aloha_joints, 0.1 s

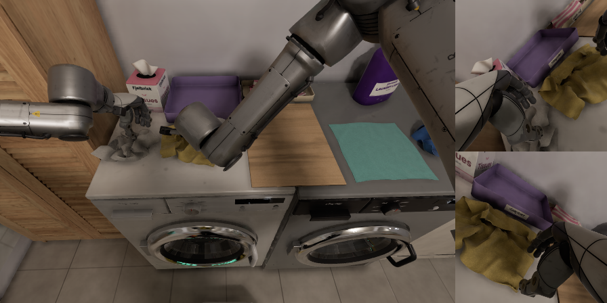R joints 110 21 -120 116 57 -69 146, 579 44 49, 4 -1 -100, 96 -27 4, 52, tips 13 18 134, 25 87 136, 6 86 135, -11 88 131. L joints 78 78 -95 126 45 -46 70, 614 263 96, 0 0 -100, -96 28 0, 43, tips 14 -21 134, 25 -80 135, 7 -80 135, -11 -81 132. Torso joints 702. Base. Head 0 49. Camera 134 2 548, 66 0 -75, 0 -100 0
[1.358, 1.368, -1.653, 2.198, 0.785, -0.795, 1.227, 0.41, 0.014, -0.021, 0.134, 0.025, -0.080, 0.135, 0.007, -0.080, 0.135, -0.011, -0.081, 0.132, 1.924, 0.371, -2.096, 2.032, 0.994, -1.201, 2.547, 0.50, 0.013, 0.018, 0.134, 0.025, 0.087, 0.136, 0.006, 0.086, 0.135, -0.011, 0.088, 0.131, 0.702, 0.000, 0.000, 0.000, 0.000, 0.851]

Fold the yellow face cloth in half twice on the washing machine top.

[1.359, 1.378, -1.654, 2.195, 0.793, -0.779, 1.204, 0.41, 0.013, -0.021, 0.134, 0.025, -0.080, 0.135, 0.007, -0.080, 0.135, -0.011, -0.081, 0.132, 1.920, 0.350, -2.086, 2.011, 1.020, -1.215, 2.558, 0.44, 0.014, 0.021, 0.134, 0.025, 0.082, 0.136, 0.006, 0.081, 0.135, -0.012, 0.084, 0.131, 0.702, 0.000, 0.000, 0.000, 0.001, 0.852]
